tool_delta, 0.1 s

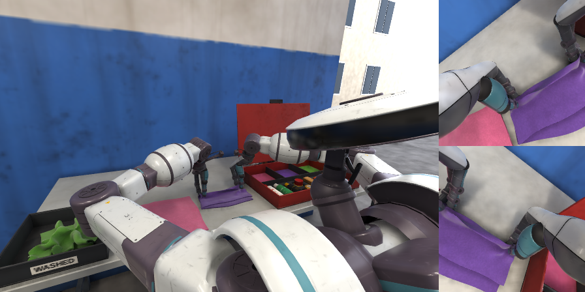R 115 510 1015, 7 96 -25, -46 26 85, 0, tips 15 43 154, 27 62 154, 6 64 155. L -69 508 932, 13 97 -22, 33 -25 -91, 2, tips 22 -40 154, 31 -64 155, 6 -61 154. Base. Camera 1361, 1 28 96, 100 -2 0

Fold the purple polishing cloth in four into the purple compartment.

R500500501500500500500t509527491i502486494m501494496 L500500501500500500498t500483495i498509497m500501499 B500500500
